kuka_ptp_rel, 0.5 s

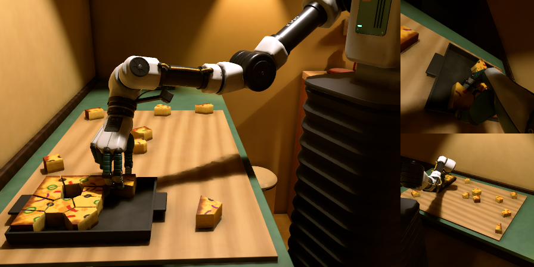R joints 49 -4 51 28 -77 -53, 638 -103 54, -1 3 -100, 58 81 2, 44, tips 16 14 125, 24 74 126, 6 72 125, -10 43 56, -22 42 51. Torso joints 422. Base. Camera 777 632 439, -38 -85 -36, -91 40 1

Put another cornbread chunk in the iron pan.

GRIP(48.8)
SET_thumb({thumb_x 0.5, thumb_y -12.1, thumb_z 0.7})
SET_index({index_x 0.6, index_y 8.4, index_z 0.9})
SET_middle({middle_x 0.2, middle_y 8.4, middle_z 1.6})
